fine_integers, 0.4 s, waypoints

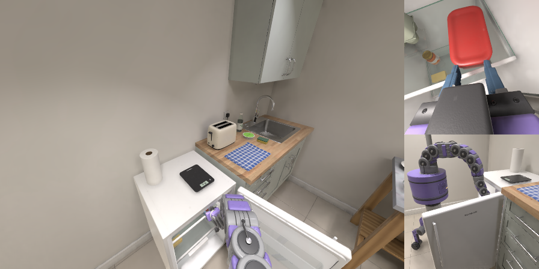R 704 112 81, 66 35 -66, 48 -88 1, 49. Base. Camera 66 143 1075, 88 1 -47, 2 -100 0
70381,11174,8147,-26188,-6731,-11849,4872,0,0,0

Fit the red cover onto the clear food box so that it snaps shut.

75074,13856,9864,-25061,-5234,-14410,987,3,1,0
